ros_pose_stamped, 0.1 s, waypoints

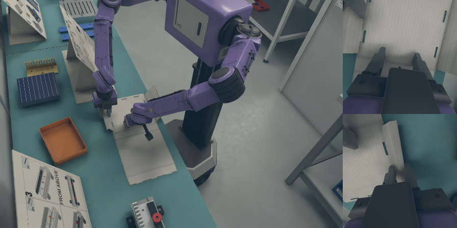R 545 -15 878, 7 -2 -100, 96 -28 8, 23. L 463 91 870, -12 -49 -86, -97 24 0, 66. Base. Camera 877 742 1820, -46 -47 -75, -79 61 10
right_pose: {position: {x: 0.5448, y: -0.0150, z: 0.8780}, orientation: {x: 0.801, y: 0.598, z: 0.022, w: 0.031}}
right_gripper: {position: 0.0229}
left_pose: {position: {x: 0.4628, y: 0.0911, z: 0.8700}, orientation: {x: 0.593, y: -0.762, z: 0.161, w: 0.206}}
left_gripper: {position: 0.0657}
base: {forward: 0.0000, left: 0.0000, turn_left: 0.000}

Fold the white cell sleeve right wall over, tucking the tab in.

right_pose: {position: {x: 0.5443, y: -0.0140, z: 0.8708}, orientation: {x: 0.801, y: 0.598, z: 0.016, w: 0.025}}
right_gripper: {position: 0.0219}
left_pose: {position: {x: 0.4643, y: 0.0924, z: 0.8619}, orientation: {x: 0.593, y: -0.762, z: 0.160, w: 0.204}}
left_gripper: {position: 0.0660}
base: {forward: -0.0001, left: 0.0000, turn_left: 0.001}
